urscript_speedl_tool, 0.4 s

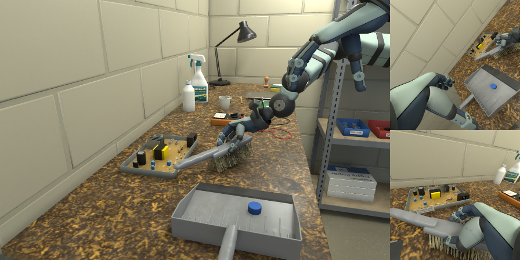R 85 327 735, -56 75 -35, -47 6 88, 29, tips 6 16 104, 20 57 105, 4 59 105, -11 54 102. L 205 82 420, -1 100 0, 96 1 -27, 81, tips 13 10 103, 18 -89 104, 3 -89 105, -11 -90 102. Camera 394, -1 35 94, 100 2 0

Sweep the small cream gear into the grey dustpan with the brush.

speedl(in_tool([-0.040, -0.003, -0.036, 0.45, -0.05, -0.52]), a=5) # right
rq_move(246) # right
set_thumb([0.008, 0.000, 0.002]) # right
set_index([0.000, 0.018, 0.012]) # right
set_middle([0.002, -0.012, -0.008]) # right
set_ring([0.000, 0.000, 0.000]) # right
speedl(in_tool([-0.002, 0.002, 0.000, 0.00, 0.00, 0.00]), a=5) # left
rq_move(0) # left
set_thumb([0.000, 0.000, 0.000]) # left
set_index([0.000, 0.000, 0.000]) # left
set_middle([0.000, 0.000, 0.000]) # left
set_ring([0.000, 0.000, 0.000]) # left
